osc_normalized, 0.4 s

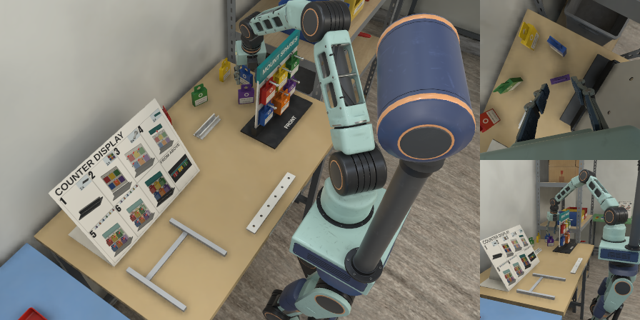R 566 -362 955, 18 -19 -97, -74 -67 0, 56. Base. Camera -75 672 2018, 34 -52 -79, -84 -55 0

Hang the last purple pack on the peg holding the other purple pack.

[0.025, -0.016, -0.205, -0.008, 0.011, 0.014, 0.19, 0.000, 0.000, 0.000]
